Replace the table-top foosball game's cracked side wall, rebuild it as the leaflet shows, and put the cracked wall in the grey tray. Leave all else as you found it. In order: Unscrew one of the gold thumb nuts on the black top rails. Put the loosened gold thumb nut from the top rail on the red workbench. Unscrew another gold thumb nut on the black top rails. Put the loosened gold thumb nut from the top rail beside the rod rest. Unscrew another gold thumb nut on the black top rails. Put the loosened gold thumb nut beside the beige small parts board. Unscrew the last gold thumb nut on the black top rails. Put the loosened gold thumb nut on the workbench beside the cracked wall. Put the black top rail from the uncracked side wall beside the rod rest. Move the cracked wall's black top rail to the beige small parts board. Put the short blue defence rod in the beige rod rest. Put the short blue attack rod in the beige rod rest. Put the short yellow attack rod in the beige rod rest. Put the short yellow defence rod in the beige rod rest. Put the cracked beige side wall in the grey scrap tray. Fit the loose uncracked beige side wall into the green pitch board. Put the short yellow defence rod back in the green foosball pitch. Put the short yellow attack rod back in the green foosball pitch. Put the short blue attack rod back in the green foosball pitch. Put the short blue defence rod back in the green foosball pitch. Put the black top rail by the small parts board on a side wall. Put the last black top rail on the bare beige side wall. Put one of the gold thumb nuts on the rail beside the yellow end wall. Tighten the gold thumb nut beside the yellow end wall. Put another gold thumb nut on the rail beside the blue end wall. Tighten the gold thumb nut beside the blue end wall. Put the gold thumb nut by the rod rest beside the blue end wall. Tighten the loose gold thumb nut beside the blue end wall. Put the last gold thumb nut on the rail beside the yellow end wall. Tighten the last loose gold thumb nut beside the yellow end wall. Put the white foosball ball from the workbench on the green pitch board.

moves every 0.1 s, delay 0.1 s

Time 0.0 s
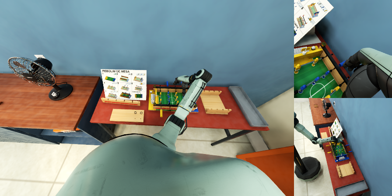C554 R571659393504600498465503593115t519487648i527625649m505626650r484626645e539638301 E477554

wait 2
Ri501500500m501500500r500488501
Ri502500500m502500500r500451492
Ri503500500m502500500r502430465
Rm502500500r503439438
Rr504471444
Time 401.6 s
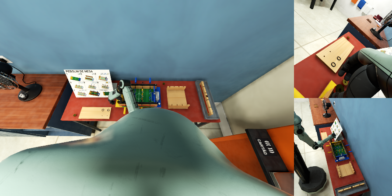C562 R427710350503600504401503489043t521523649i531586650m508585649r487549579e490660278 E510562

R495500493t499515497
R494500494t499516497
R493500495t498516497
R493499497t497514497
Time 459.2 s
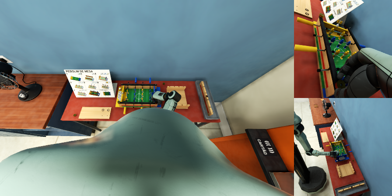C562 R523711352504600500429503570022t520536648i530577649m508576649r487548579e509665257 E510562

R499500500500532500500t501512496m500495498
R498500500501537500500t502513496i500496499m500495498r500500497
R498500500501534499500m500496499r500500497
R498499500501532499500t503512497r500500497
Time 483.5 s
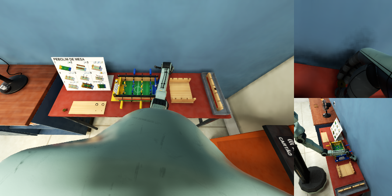C562 R552698420501600496553503585018t520538648i531575650m508575650r487548578e518643308 E510562

Rt501514496m499492497r500500496
Rr500500497
Rr500500497
Rr500501497
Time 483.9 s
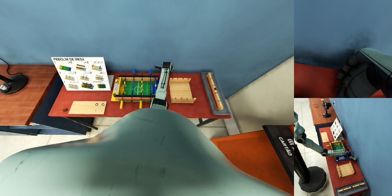C562 R552698420501600496553503585017t520539648i531575649m508575650r487548573e518643308 E510562

hold
Rr500501497
hold
Rr500501497
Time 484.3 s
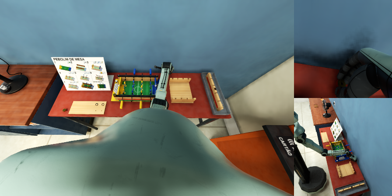C562 R552698420501600496553503585017t520539648i531575649m508575650r487550570e518643308 E510562

R499498500
R499493499
R499487499t500513496i499494498r499501499
R499483500
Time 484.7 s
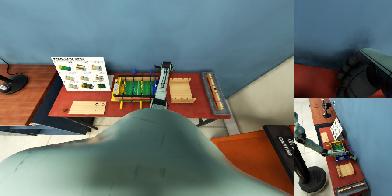C562 R552695420501600496553503585017t520539648i531575649m508575650r487551568e518644307 E510562

R500483501
R500489501
hold
hold
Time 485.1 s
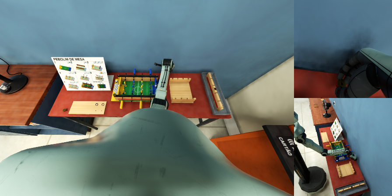C562 R552691420501600496553503585016t519539648i531574649m508575650r486551567e518643308 E510562

hold
R495490497
R491481494500499499500
R491482493500493499500
R493488494499487500500
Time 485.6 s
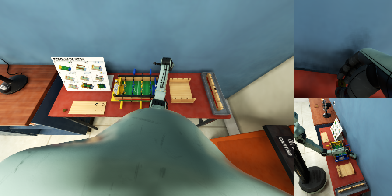C562 R549685419502600497549502587016t519539648i531574649m508575650r486551567e517645306 E510562

R496494496499484501500
R497497497500482501500
R497497498500481500500
R496496498500482500500
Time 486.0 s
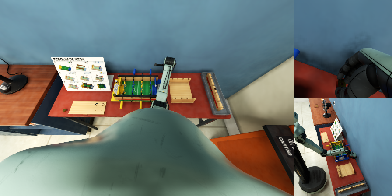C562 R547683418503600496524503597016t519539648i531574649m508575650r486551567e519645305 E510562

R495495497500482501500
R496496497500482501500
R496496497500482500500
R495495497500482500500
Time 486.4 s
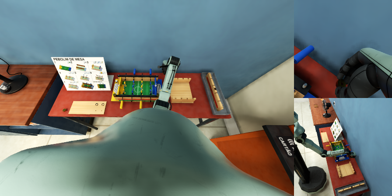C562 R544681417504600497496503600016t519539648i531574649m508575650r486551567e522644305 E510562

R495494496499482501500
R495494496499482501500
R494494495500481501500
R494494495500481500500
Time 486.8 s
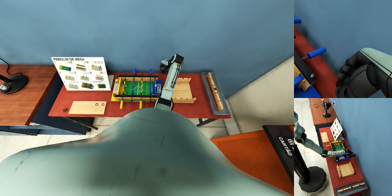C562 R541678416504600498468503595016t519539648i531574649m508575650r486551567e526641308 E510562

R494494495500482500500
R493494495499482501500
R492493495499482501500
R492493496500482501500
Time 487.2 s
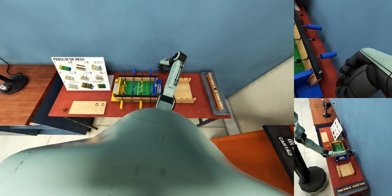C562 R537676414505600499443503582016t519539648i531574649m508575650r486551567e528637311 E510562

R493493496500482500500
R493493496500482500500
R493493496499482500500
R494493495499482501500
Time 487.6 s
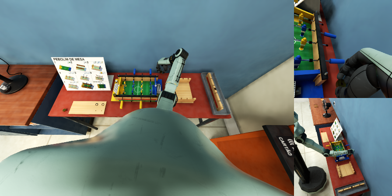C562 R533673412505600501422503563016t519539648i531574649m508575650r486551567e530632316 E510562

R494494495500482501500t500512497
R494495496500482500500
R494494496499482500500
R494494496499482500500
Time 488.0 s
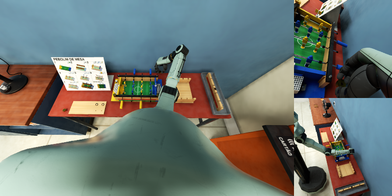C562 R529670410504600502408503538017t519539648i531574649m508575650r486551567e531626321 E510562

R495496496500482500500
R495496497500482500500
R495495497499482500500
R496496498499482500500
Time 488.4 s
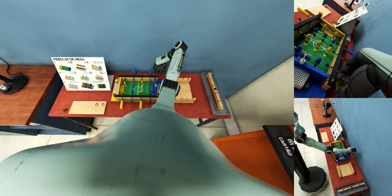C562 R526669408503600503401503511017t519539648i531574649m508575650r486551567e531617327 E510562

R496497498500482500500
R496496497500483500500
R492496494500487500500
R489498492500491500500
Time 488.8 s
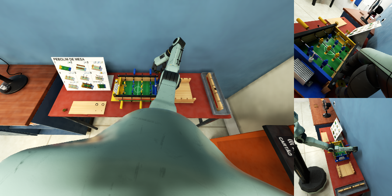C562 R524667407503600504401503488017t519539648i531574649m508575650r486551567e530610332 E510562

R492507494499495500500
R498514498
R501511500
hold
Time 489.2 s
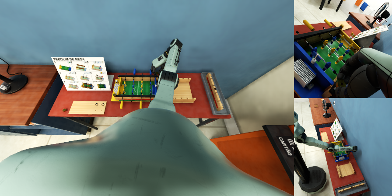C562 R521671404502600503402503482017t519539648i531574649m508575650r486551567e529610332 E510562

hold
hold
R499502500
R500505501m500492496
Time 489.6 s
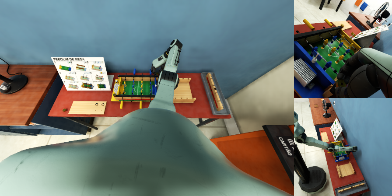C562 R521671405502600503402503482017t519539648i531574649m508575650r486551567e529610332 E510562

hold
hold
hold
R500500499
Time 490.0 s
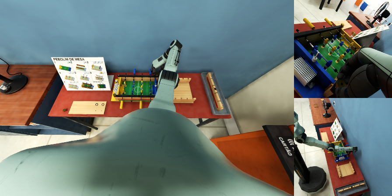C562 R521672405502600503402503482017t519539648i531574649m508574649r486551567e529610333 E510562

hold
R500500500
R500500500
R501501500
R501502500
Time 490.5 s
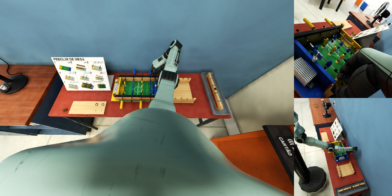C562 R521673405502600503402503482017t519538648i531574649m508574649r486551567e529610333 E510562

R500502500
R499504500
R499505500
R500505501
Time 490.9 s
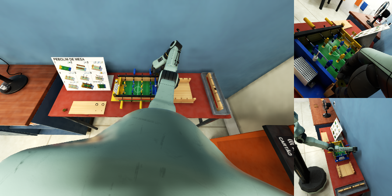C562 R521674405502600503402503482017t519538648i531574649m508574649r486551567e529610333 E510562

R500504501
R499502500
R499501500501500500500
hold
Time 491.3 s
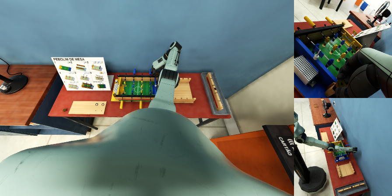C562 R521675405502600503402503482016t519538649i531574649m508574649r486551567e529609333 E510562

hold
R499501501500508500500
R499501501500517500500
R499501500500520500500t500514496i498494499m500494498
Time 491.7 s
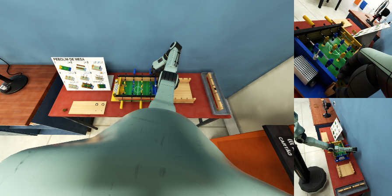C562 R522675405503600503401503490016t519538649i531574649m508574649r486551567e529616329 E510562

R499501500500520500500
R499502500500521500500
R499502501500526500500
R500502501500531500500
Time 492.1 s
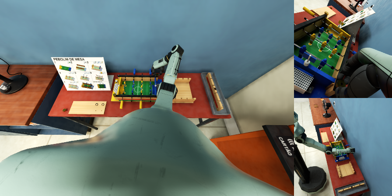C562 R522675406504600502402504522017t519538648i530574650m508574649r486551567e528629320 E510562

R500502500501532500500t500512496i499495498m500495498
R500502501501522500500t500505499i500498499m500498499
Rt500499500i500501500m500500499
Rm500501500
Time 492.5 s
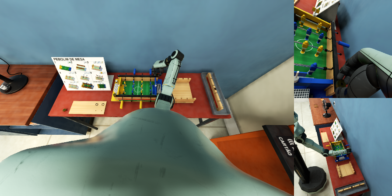C562 R524675406505600501417503556018t519538649i531574649m508574649r486551567e526638312 E510562

R500502501t500499500
Ri500501500m500501500
Rt500498500i500502500m500503500
Rt500494500i500506500m500506501r500499502
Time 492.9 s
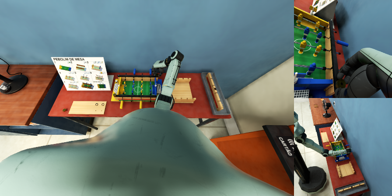C562 R524676406505600501417503556022t519535649i531577650m508576649r486551567e525638311 E510562

Rt501490500i500511500m500510501r500499506
R500500500500495500500t501492500i500508500m500507501r501497508
R500500500500486500500t501496500i500504500r501498508
R500499500500485501500m500501500r501499506
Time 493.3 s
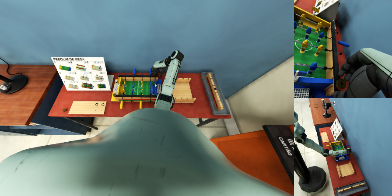C562 R523676406505600501412503548040t520526649i531586650m508585650r487548575e526636314 E510562

R500499500500492501500r500500504
hold
hold
R492499502
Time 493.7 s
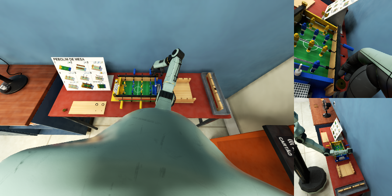C562 R523676406504600502409503541040t520526649i531586650m508585650r487548579e527634316 E510562

R486498504
R488498502
R493498497
R495499495500500500500t500506499
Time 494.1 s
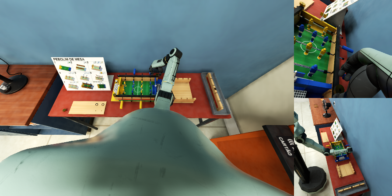C562 R519675406504600502409503541045t519521649i531586650m508585650r487548579e525635315 E510562

R494500496t501507499
R493500498t501508499
R493500499t501509499
R493500500t501510499
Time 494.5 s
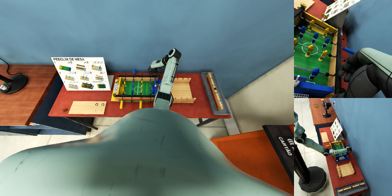C562 R517675405504600502409503541045t520522649i531586650m508585650r487548579e524636314 E510562

R492500500t500511499
R492500502t499511498
R494500503t498510498
R495499504t497507498
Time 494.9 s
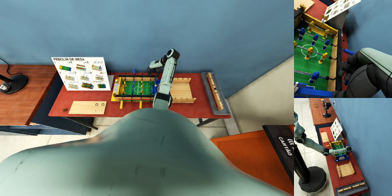C562 R514675405504600501409503541036t523530648i531586650m508585650r487548579e522637314 E510562

R496499504t496504499
R497500505t495501500
R497500505t495499500
R497500506t494497501
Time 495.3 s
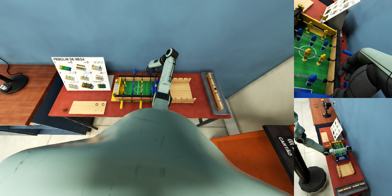C562 R512675406504600501409503541033t522533648i531586650m508585650r487548579e522636315 E510562

R499500506t495496501
R500501506t495496501
R501501506t495495500
R502500506t496494500
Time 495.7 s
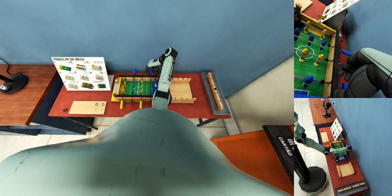C562 R511675409504600501409503541035t519531648i531586650m508585650r487548579e522634317 E510562

R504500506t496494500
R505500506t497493501
R505501505t497492501
R506501504
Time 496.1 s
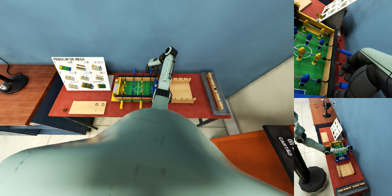C562 R512675411504600502409503541036t518531648i531586650m508585650r487548579e522632319 E510562

R507501504t498491501
R508501503t498490501
R509500502t499489501
R509500501
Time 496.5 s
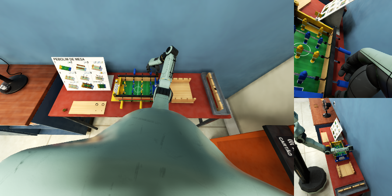C562 R514675412504600502409503541036t516530648i531586650m508585650r487548579e523630320 E510562

R508501499t501488501
R508501498t502489501
R507501497t504491501
R506501497t505494501
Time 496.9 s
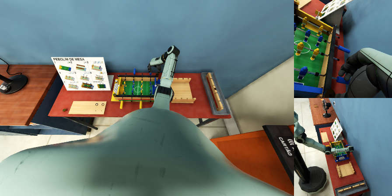C562 R516675413504600502409503541045t515522649i531586650m508585650r487548579e524629320 E510562

R505501496t506497501
R505500495t506499501
R504500494t506501500
R503500493t506503500
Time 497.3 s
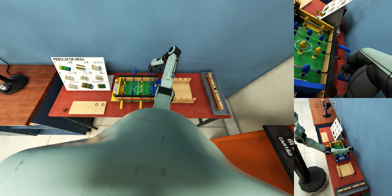C562 R518675411504600502409503541047t517519649i531586650m508585650r487548579e525630319 E510562

R502500493t506505500
R501500493t506506500
R500500493t506507500
R498500493t506507499
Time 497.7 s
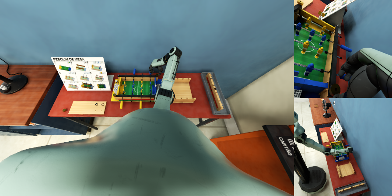C562 R519675409504600502409503541045t519521649i531586650m508585650r487548579e525632318 E510562

R498501494t505508499
R498500496t504509499
Rt503510499
Rt502510499
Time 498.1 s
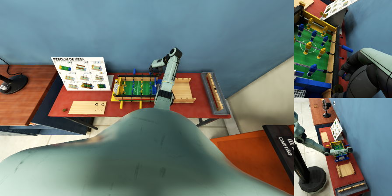C562 R519675407504600502409503541044t521522649i531586650m508585650r487548579e525634316 E510562

Rt502511498
R497500500t501511498
R495500498t501512498
R493500497t501512498
R492500497t501513498
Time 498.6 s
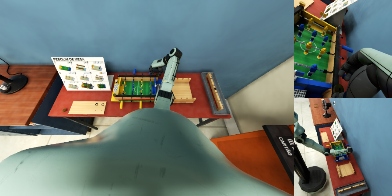C562 R519675407504600502409503541043t521523649i531586650m508585650r487548579e524635316 E510562

R492500497t501514498
R492500498t500515498
R492500499
R492500501t497513498
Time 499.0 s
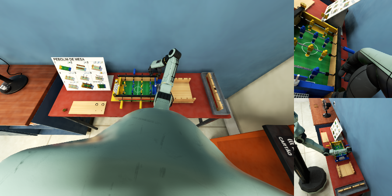C562 R517675405504600501409503541040t524526649i531586650m508585650r487548579e523636314 E510562

R493500502
R494500502t494506498
R495500502t494502499
R496500502t494498500
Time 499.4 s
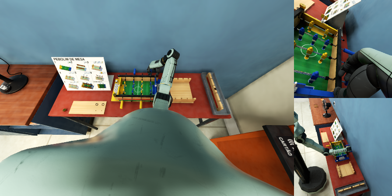C562 R514675405504600502409503541029t522538647i531586650m508585650r487548579e522637314 E510562

R496500503t495495500
R496500505t495494501
R496500506t495494501
R497500506t495494501
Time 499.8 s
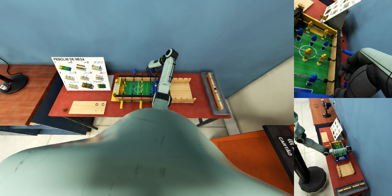C562 R512675406504600501409503541033t520533648i531586650m508585650r487548579e522636315 E510562

R499500506t495494501
R501500506t496494500
R501500506t496494500
R502500506t497493500
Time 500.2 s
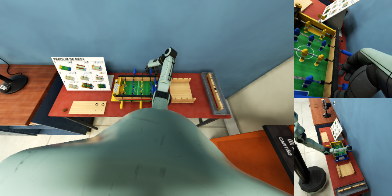C562 R511675408504600501409503541036t519530648i531586650m508585650r487548579e521635317 E510562

R504500505
R505500505t497494501
R506500505t497493501
R506500504
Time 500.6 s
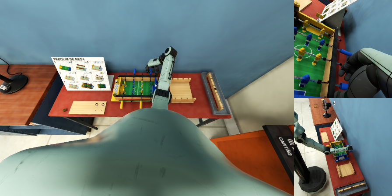C562 R511675411504600501409503541037t519529648i531586650m508585650r487548579e522632319 E510562

R506501503t498492501
R507501502
R509501502t498491501
R509501501t499490501
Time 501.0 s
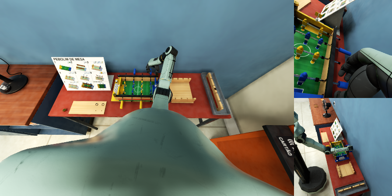C562 R513675412504600502409503541036t518530648i531586650m508585650r487548579e523631320 E510562

R509501500t500489501
R508501498t502489501
R508501497t503489501
R507501496t504491501
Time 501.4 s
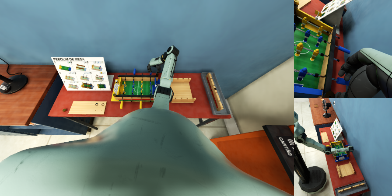C562 R516675413504600502409503541041t515525648i531586650m508585650r487548579e524630320 E510562

R507500495t506493501
R506500494t507497501
R504500494t507500501
R502500494t507502500
